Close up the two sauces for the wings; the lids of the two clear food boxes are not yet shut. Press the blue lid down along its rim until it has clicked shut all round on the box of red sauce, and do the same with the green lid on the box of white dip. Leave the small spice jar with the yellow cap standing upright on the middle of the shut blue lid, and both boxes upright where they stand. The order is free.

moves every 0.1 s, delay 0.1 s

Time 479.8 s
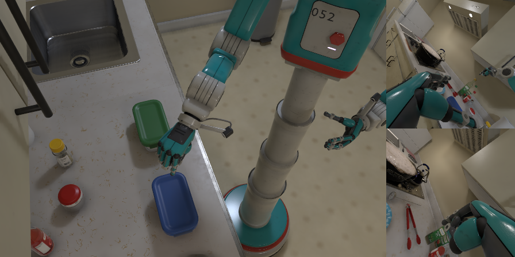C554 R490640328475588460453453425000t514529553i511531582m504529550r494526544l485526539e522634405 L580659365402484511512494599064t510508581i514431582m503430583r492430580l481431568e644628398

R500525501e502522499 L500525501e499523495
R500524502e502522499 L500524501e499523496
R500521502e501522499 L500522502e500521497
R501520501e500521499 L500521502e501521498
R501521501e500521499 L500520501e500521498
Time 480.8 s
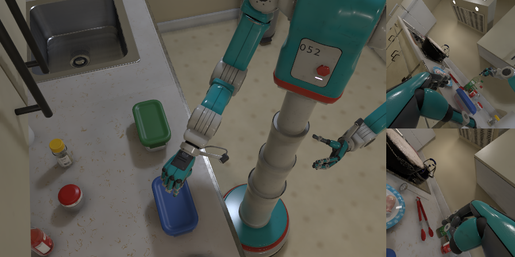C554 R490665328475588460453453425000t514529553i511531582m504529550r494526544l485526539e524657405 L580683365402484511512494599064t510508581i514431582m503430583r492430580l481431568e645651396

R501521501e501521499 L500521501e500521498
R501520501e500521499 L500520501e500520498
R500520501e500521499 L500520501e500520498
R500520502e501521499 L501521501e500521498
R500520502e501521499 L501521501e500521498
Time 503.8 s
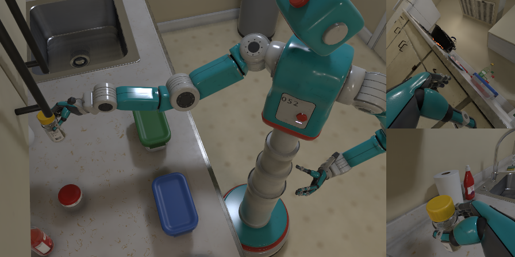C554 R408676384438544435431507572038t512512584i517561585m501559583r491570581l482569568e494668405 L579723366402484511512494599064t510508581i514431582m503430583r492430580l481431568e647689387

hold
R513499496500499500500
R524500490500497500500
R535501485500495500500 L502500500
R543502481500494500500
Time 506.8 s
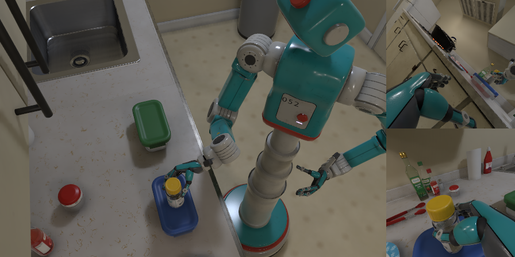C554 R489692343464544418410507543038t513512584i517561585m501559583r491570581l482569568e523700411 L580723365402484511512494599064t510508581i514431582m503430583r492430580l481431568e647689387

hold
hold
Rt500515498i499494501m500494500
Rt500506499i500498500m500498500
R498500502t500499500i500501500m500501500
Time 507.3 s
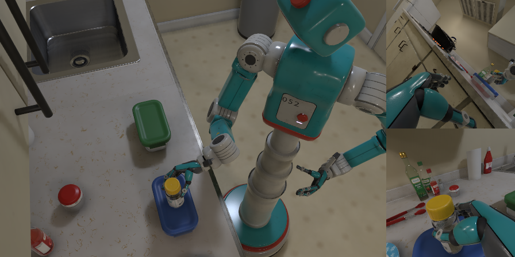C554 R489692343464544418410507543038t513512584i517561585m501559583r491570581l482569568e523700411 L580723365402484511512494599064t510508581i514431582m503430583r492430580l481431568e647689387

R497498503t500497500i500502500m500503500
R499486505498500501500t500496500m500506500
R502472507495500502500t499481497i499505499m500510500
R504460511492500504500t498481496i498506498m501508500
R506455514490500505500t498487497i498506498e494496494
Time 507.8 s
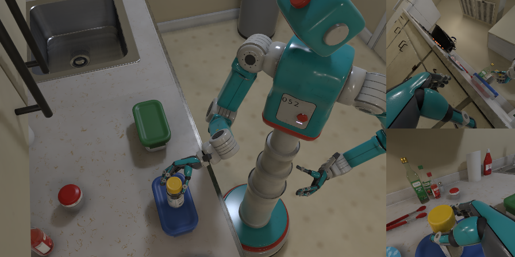C554 R489684345463540416410507543057t513499583i516564584m501567583r491570581l482569568e522699410 L580723365402484511512494599064t510508581i514431582m503430583r492430580l481431568e647689387

R506459514489500504500t498496499i498504499e493496495
R505469513490500504500t498500500i499504499
R503482509
R501494504498500501500t500501500
hold
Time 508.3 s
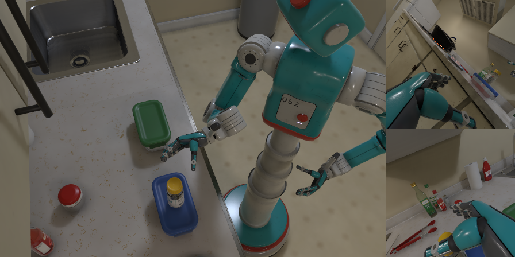C554 R491668351461525411410507542063t510491581i514569582m502570583r491570581l482569568e520698408 L580723365402484511512494599064t510508581i514431582m503430583r492430580l481431568e647689387

hold
hold
hold
hold
hold
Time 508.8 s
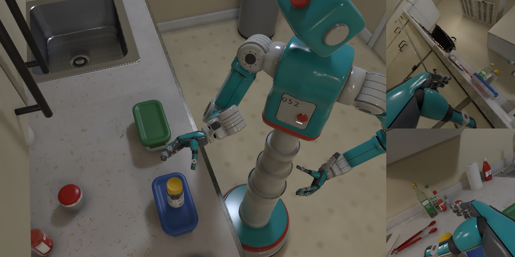C554 R491668351461524411410507542063t511492581i514569582m502570583r491570581l482569568e520698409 L580723365402484511512494599064t510508581i514431582m503430583r492430580l481431568e647689387

hold
hold
hold
hold
hold
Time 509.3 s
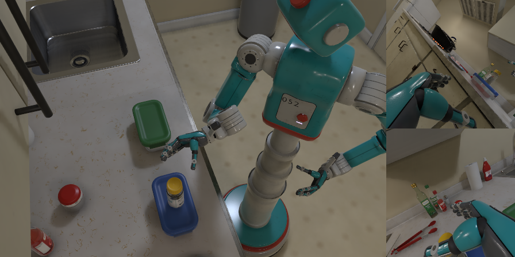C554 R491668351461524411410507542063t511492581i514569582m502570583r491570581l482569568e520698409 L580723365402484511512494599064t510508581i514431582m503430583r492430580l481431568e647689387

hold
hold
hold
hold
hold
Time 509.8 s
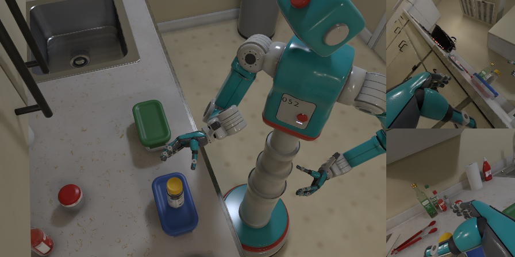C554 R491668351461524411410507542063t511492581i514569582m502570583r491570581l482569568e520698409 L580723365402484511512494599064t510508581i514431582m503430583r492430580l481431568e647689387

done
